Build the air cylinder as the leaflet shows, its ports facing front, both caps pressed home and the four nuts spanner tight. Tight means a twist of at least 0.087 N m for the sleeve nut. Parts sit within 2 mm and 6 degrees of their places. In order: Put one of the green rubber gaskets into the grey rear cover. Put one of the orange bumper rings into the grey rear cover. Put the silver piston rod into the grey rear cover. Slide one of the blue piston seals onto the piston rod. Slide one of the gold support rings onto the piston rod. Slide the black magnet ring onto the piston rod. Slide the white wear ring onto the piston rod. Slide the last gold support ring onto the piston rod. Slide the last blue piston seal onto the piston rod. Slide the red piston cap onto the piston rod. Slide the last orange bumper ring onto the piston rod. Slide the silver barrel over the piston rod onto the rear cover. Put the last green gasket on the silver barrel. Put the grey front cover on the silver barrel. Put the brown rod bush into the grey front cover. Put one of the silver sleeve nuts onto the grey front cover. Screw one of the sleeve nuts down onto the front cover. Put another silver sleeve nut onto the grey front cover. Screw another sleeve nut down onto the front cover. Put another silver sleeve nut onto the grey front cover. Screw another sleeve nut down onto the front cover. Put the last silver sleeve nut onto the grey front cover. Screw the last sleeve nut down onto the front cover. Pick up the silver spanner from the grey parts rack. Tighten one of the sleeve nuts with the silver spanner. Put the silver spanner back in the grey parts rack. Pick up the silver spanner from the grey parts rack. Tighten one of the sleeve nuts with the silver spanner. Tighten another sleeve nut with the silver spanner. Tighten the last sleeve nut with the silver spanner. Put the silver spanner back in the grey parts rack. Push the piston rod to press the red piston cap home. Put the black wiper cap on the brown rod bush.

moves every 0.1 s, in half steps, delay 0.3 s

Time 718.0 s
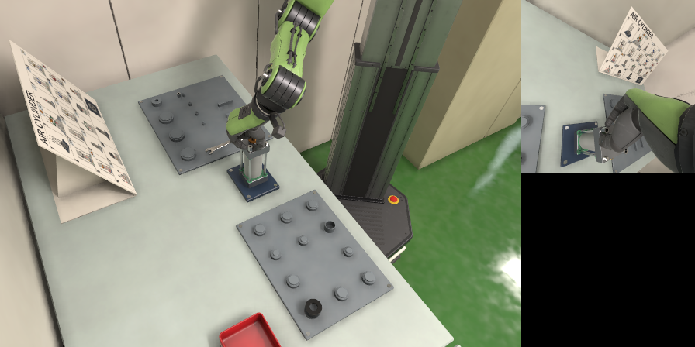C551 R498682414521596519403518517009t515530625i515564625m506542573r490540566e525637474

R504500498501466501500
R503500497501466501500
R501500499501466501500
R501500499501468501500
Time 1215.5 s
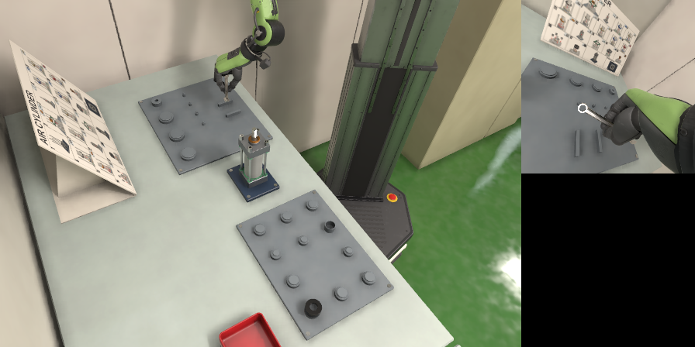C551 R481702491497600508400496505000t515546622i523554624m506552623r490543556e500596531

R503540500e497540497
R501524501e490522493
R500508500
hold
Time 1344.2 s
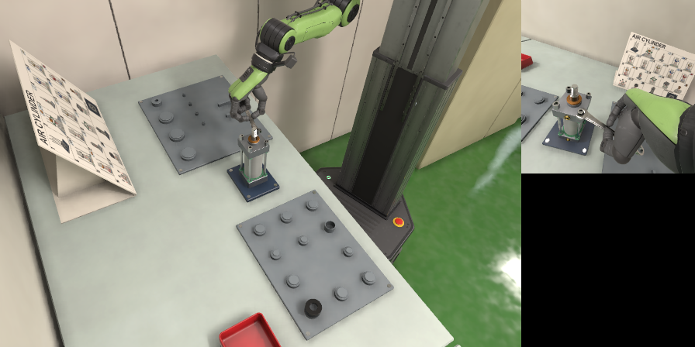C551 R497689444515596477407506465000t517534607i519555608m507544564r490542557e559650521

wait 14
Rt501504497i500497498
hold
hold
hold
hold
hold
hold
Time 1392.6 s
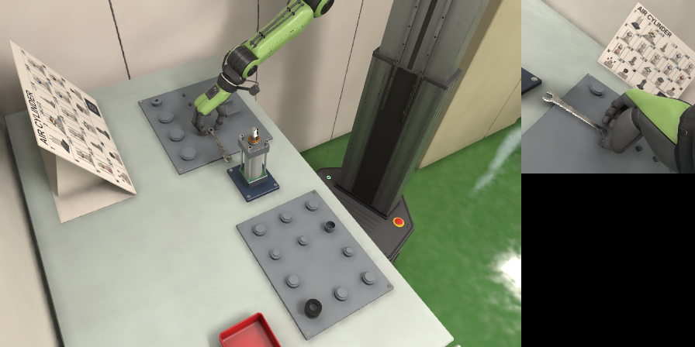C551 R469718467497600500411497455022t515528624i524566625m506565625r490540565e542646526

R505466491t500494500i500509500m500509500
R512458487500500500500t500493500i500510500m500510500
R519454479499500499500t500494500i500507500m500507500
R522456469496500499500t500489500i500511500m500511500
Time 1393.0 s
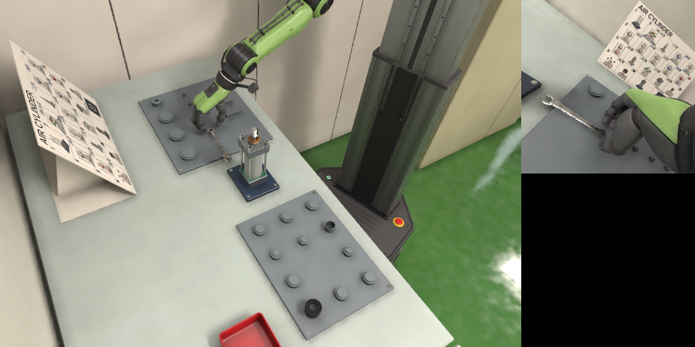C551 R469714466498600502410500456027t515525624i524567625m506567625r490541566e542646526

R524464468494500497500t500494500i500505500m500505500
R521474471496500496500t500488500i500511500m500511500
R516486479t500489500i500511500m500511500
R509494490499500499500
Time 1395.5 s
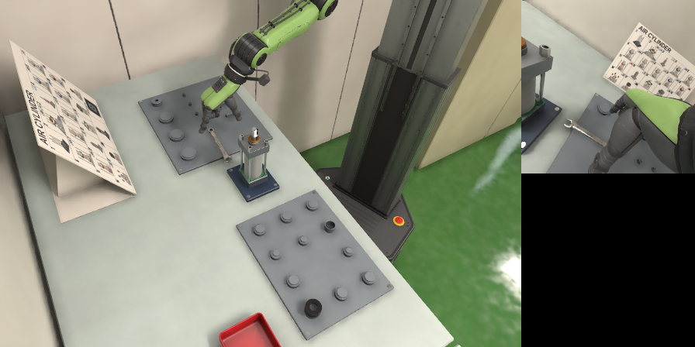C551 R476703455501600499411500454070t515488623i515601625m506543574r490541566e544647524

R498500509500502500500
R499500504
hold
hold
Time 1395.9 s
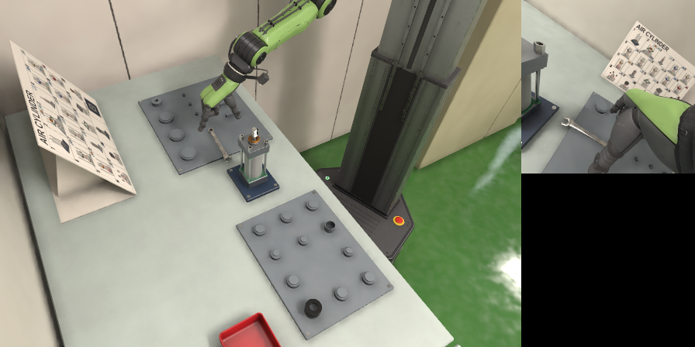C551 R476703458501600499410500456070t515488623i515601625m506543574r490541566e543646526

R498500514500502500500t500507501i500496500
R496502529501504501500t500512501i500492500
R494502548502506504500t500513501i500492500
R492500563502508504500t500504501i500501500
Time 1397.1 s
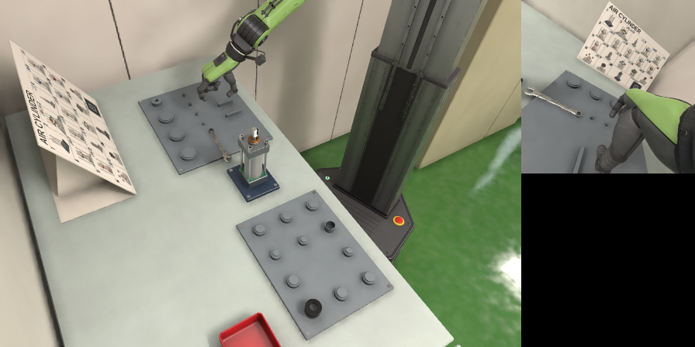C551 R473704489496600501405496470032t516514610i516580612m506543574r490541566e542638553

R500506584499518499500
R500508584497520497500i501495500
R500510584498522496500i500496500
R497512584500524497500i500497500
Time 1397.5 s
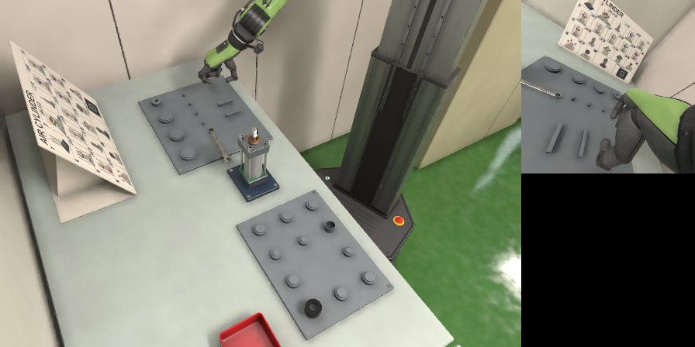C551 R473705506497600500402497482021t517521607i517572608m506543574r490541566e540629566

R496512582500524497500t500501500
R496512582500524497500t499500500
R494512581499524499500t500502499i501497499m500500499r500500499
R494510573499522499500t500503500i500499500m500501500r500499500
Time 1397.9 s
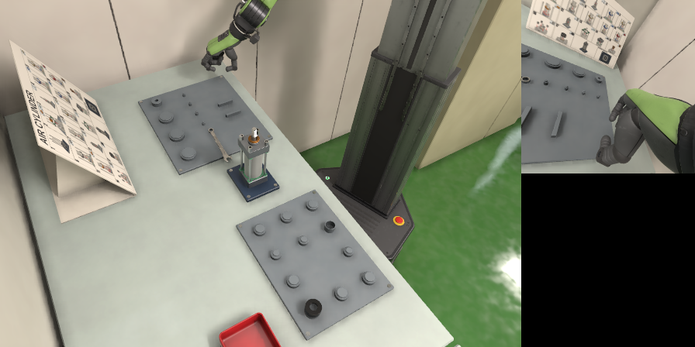C551 R473707523499600499400499498017t517523607i517568608m506543574r490541566e538621574

R493506556500516500500t500502499i500498499m500501500
R495504539500512500500t500501500i499501500m500500501r500500501
R497502519
Ri500501501
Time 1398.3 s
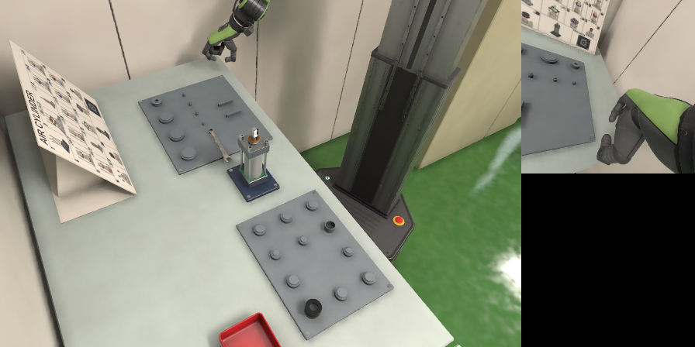C551 R472709537500600498401500512015t517525606i517566607m506544574r490540565e536616578

R500500500
hold
B500500501
B500500507
B500500519
R500500497 B500500534
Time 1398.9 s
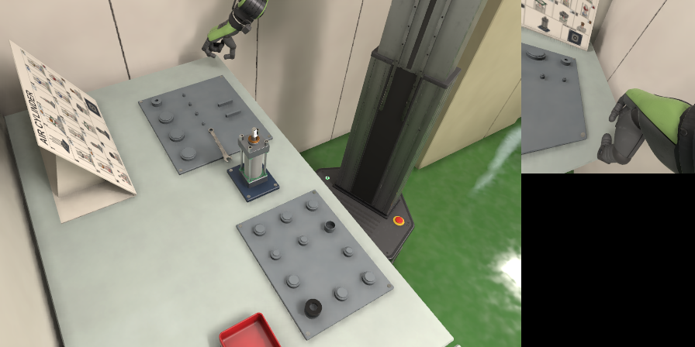C551 R471710541500600498401500516014t517526606i517567608m506544574r490540566e536614579

B500500548
B500500558
R500500497 B500500567
B500500573
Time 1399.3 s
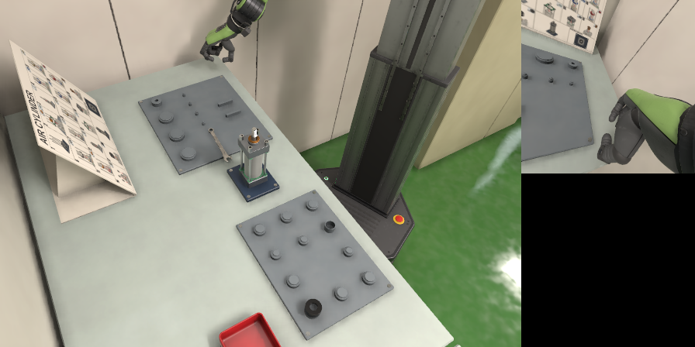C551 R469710531500600498400500509014t517526606i517567608m506544574r490540566e530615572

R501498499 B500500577
R501498499 B500500578
B500500576
B500500571
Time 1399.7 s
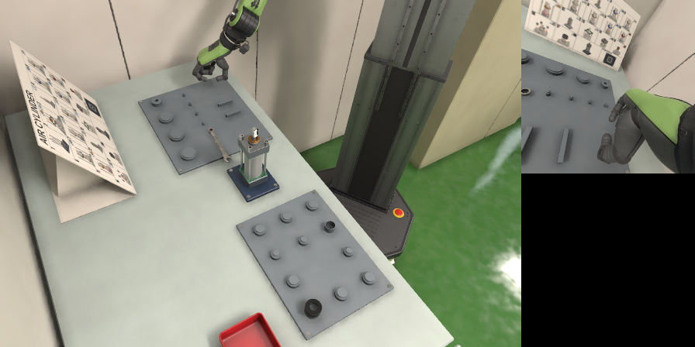C551 R467710502500600498401500489014t517526606i517567608m506544574r490540566e517615554

B500500563
B500500554
B500500543
B500500530
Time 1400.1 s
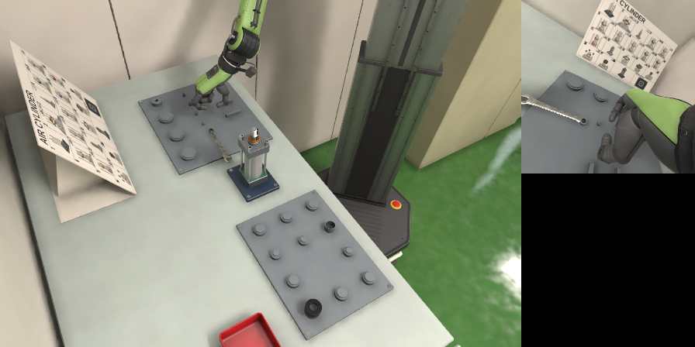C551 R470710471501600498405500469014t517526606i517567608m506544574r490540566e509615533

R499500501 B500500516
R499500504
hold
hold
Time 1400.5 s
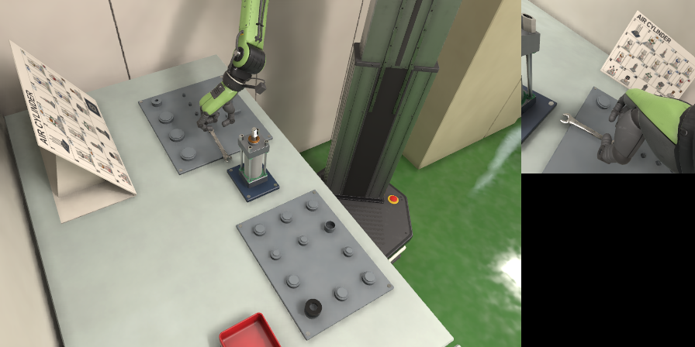C551 R475710455501600498409500458014t517526606i517567608m506544574r490540566e507615523

hold
hold
R501504499501500501500
R501510496504498501500t500501500i500499500
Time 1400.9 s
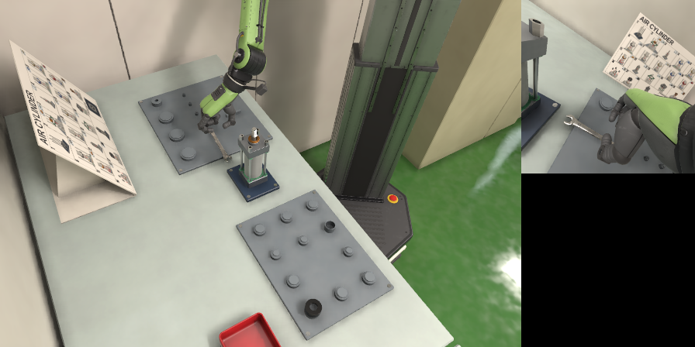C551 R475710456501600498409500458014t517526606i517567608m506544574r490540566e507615523

R501518493
R501522493
R502524491501498499500
R501526490
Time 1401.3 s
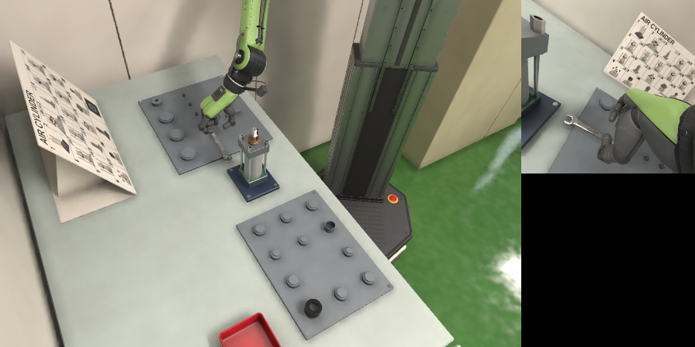C551 R475711455500600500410500457014t517526606i517567608m506544574r490540566e509617522

R501526490501496499500
R501524490
R503522494
R500518497i500499500
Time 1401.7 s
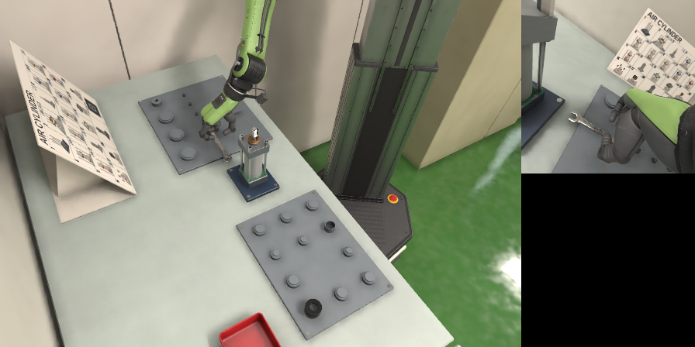C551 R475717453501600501410501456013t517527606i517567608m506544574r490540566e513623520

R500516500
R500514500500500500500
R500510500
R500506500500500500500
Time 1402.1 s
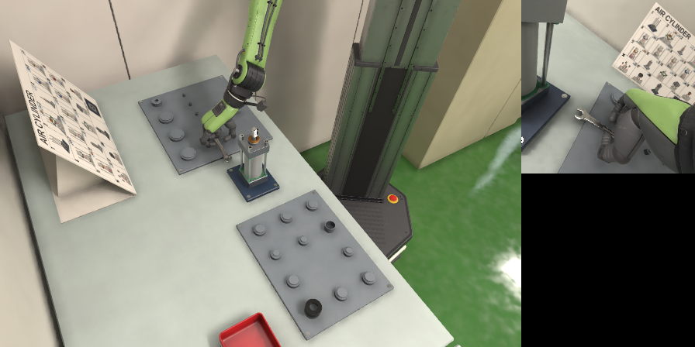C551 R476721453502600501411502455013t517527606i517566608m506544574r490540566e515626518

hold
Ri500501500
hold
hold
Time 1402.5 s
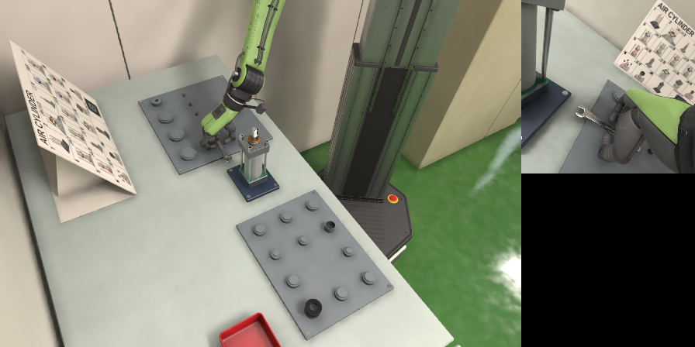C551 R476723452502600501411503455012t517527606i518566608m506544574r490540566e516627517

R500500500
hold
R501500499
Ri499501501
hold
hold
hold
R500502500
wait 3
Rt501505500i501495500
R500502500
Ri501495500
Rt500502500i500495500
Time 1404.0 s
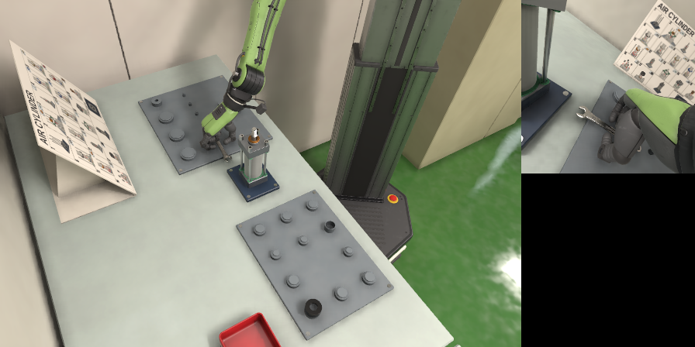C551 R476723452502600501411503455013t517527606i517566608m506544574r490540566e516627517

hold
Rt500502500i500496500
Rt500503500i500496501
Rt500503500i500496501
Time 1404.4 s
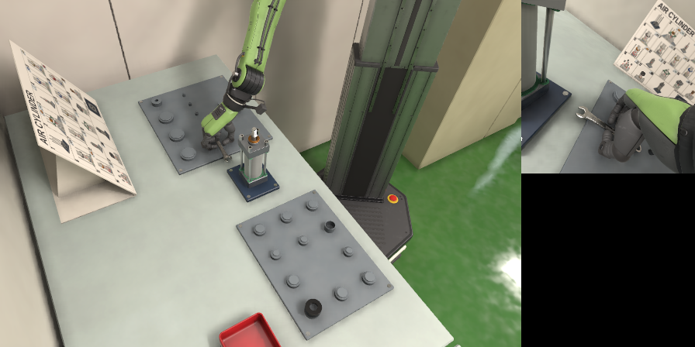C551 R476723452502600501411503455005t518532606i518560607m506544574r490540566e516627517

Rt500503500i501496500
Rt500500499i500499499
Rt501502497i501497497m500500497r500500497
hold
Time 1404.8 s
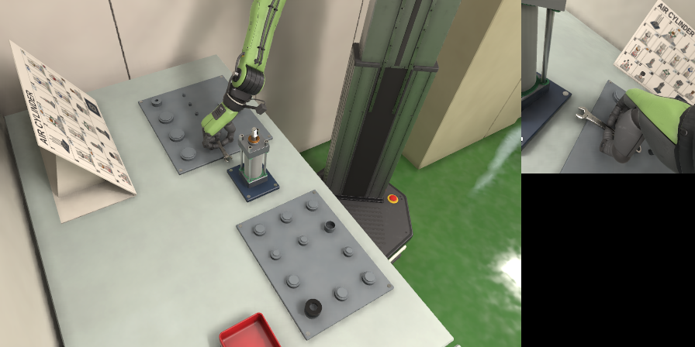C551 R476723452502600501411503455000t517535607i518556608m506543574r490540566e516627517

Rt500504498i500496498m500500497r500500497
Ri500496499m500500497r500500497
Rm500500497r500500497
Rm500500497r500500497
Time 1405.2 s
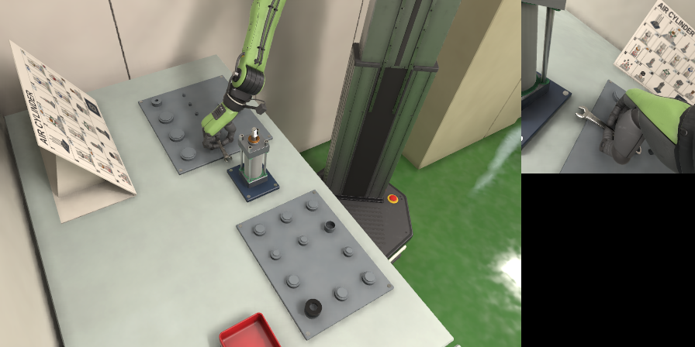C551 R476723452502600501411503455000t518534606i519556607m506544572r490540564e516627517

hold
R500500500m500500497r500501498
R500496500
R500492500
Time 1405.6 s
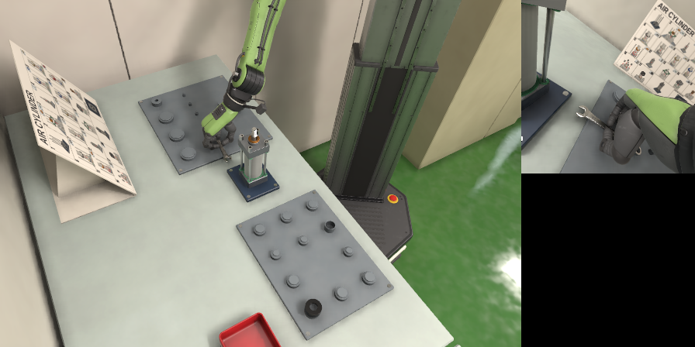C551 R476723452502600501411503455000t518534606i519556608m506544568r490540560e516627517

R501486499499500501500m500501498r500501499
R503482500
R501480501
R500482500
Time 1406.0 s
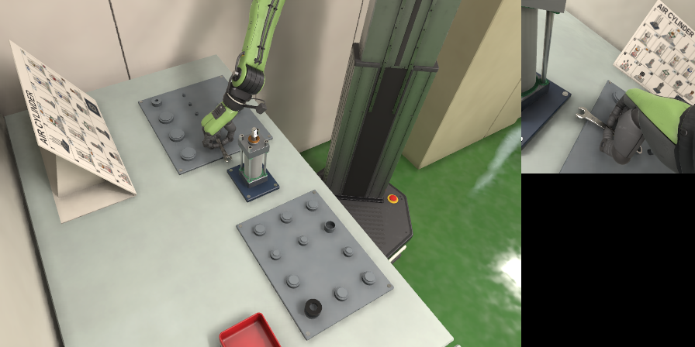C551 R476722452502600501411503455000t518534606i519556608m506544566r490541558e515627517

R500484500
R501488501
R501494499500500500500
R500498500
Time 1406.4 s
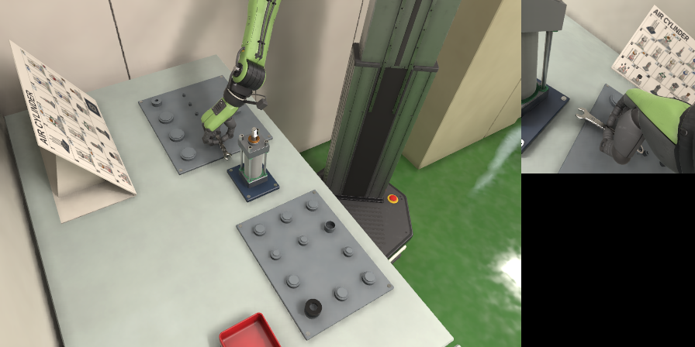C551 R476718452501600501411502455001t518535606i519556608m506545564r490542558e513624519

hold
hold
hold
hold
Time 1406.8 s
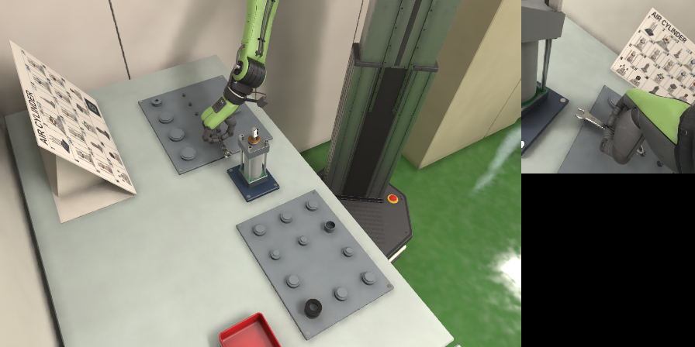C551 R476717452501600501411501455001t518535606i519556608m506545564r490542558e513623520

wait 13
Rt500503499i501495497
hold
hold
hold
hold
R501492499501498501500
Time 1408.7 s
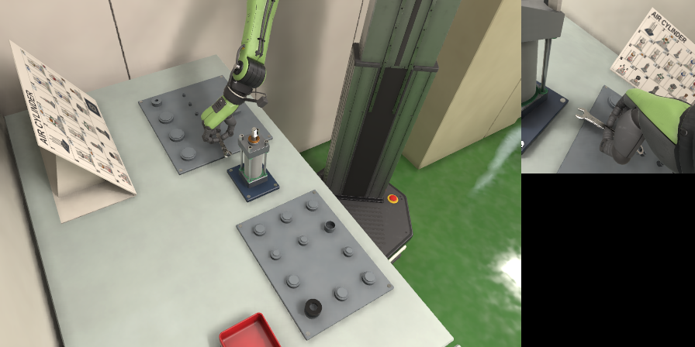C551 R476717452501600501411501455001t518534607i519555608m506545564r490542558e513623520

R501486499504498504500
R501476499506498505500
R501470499507498507500
R500466497509496508500
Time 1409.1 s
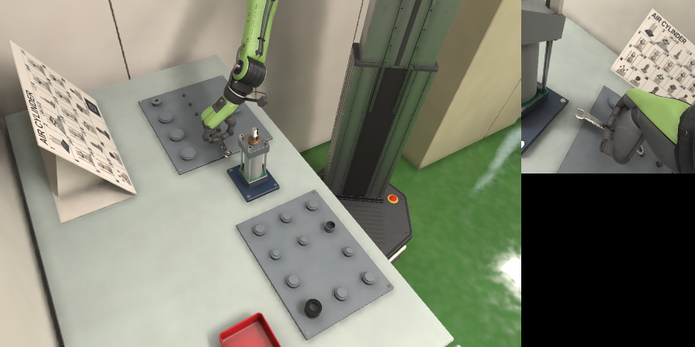C551 R476716452500600502411501454001t518534607i519555608m506545564r490542558e512622520

R500464494509496508500
R501462493509496508500
R501462493508494510500
R500462492506494508500
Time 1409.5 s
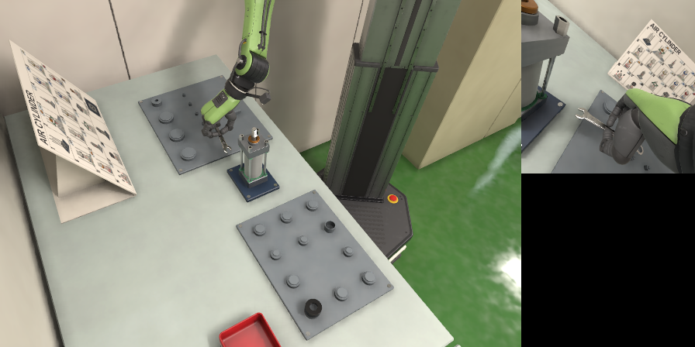C551 R475709452495600508412499452001t518534607i519555608m506545564r490542558e509619520

R498462490506494508500
R499464489505496507500
R501464487505496507500
R502464486503494508500
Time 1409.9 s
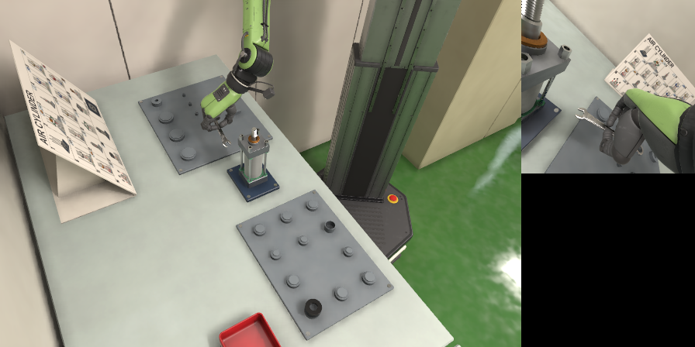C551 R475701450488599512414496448001t518534607i519555608m506545564r490542558e505614520

R501464484503494508500
R501464484503494508500
R502464486505494510500
R505464488506494508500
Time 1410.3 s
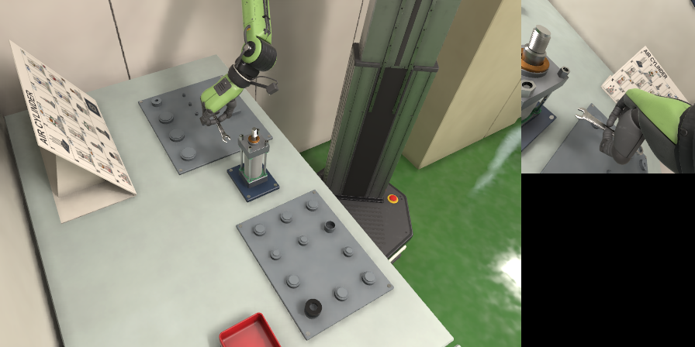C551 R474693447482597514417493445001t518534607i519555608m506545564r490542558e501610518

R509466490506494508500
R515466486506494508500
R516468482506494505500
R512472478505492507500
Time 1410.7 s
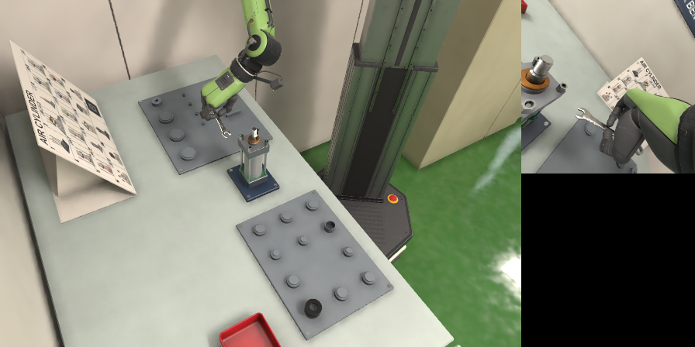C551 R475687445477596517419491442001t518534607i519555608m506545564r490542558e499608517

R507474477506492505500
R507482477509494505500
R513490477509494502500
R513498482506494500500
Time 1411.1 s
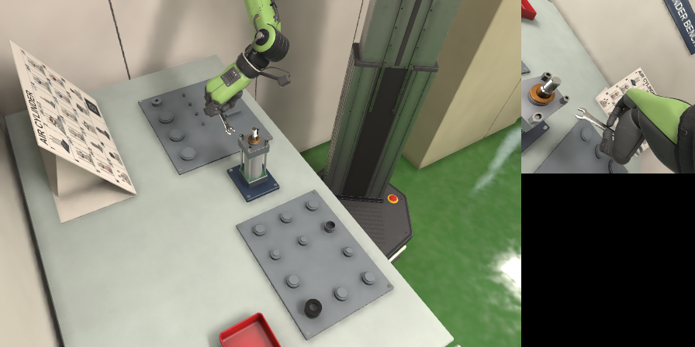C551 R477679441471594520423490437001t518534607i519555608m506545564r490542558e498607515

R514502488
hold
R504502498500500500500
R501500499
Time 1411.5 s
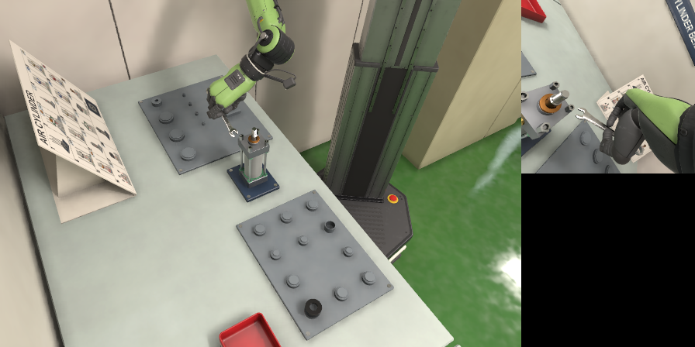C551 R480678437470593523426492434001t518534607i519555608m506545564r490542558e501613513

hold
hold
hold
hold
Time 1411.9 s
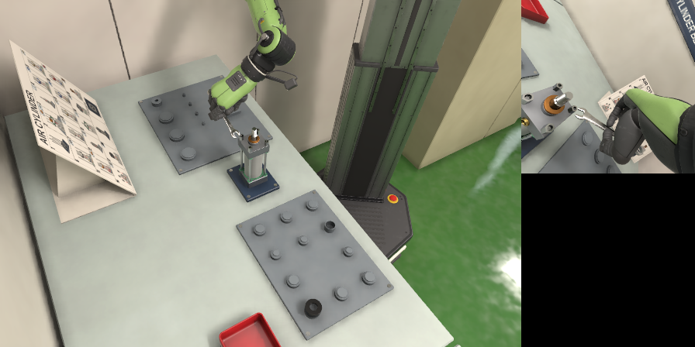C551 R480679437470593523426493434001t518534607i519555608m506545564r490542558e501613513

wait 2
R501502501499500499500
R503502500
R504500498499500499500
R505500497
R504500498499500499500
R504502498
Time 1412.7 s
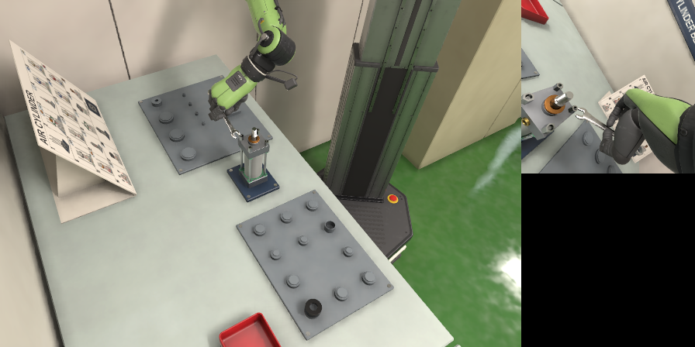C551 R480679437471593522426492434001t518534607i519555608m506545564r490542558e501613513

hold
hold
R500500497499498501500
R498500496499496501500
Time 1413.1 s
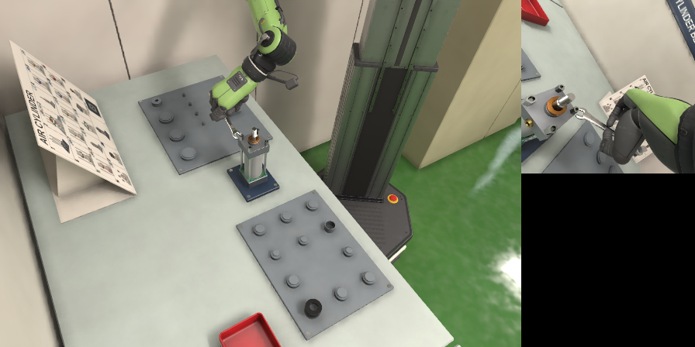C551 R481679436471593522426493434001t518534607i519555608m506545564r490542558e502614513

R498498496500492500500
R498498493501488501500
R498498493501486501500
R498500493501484501500
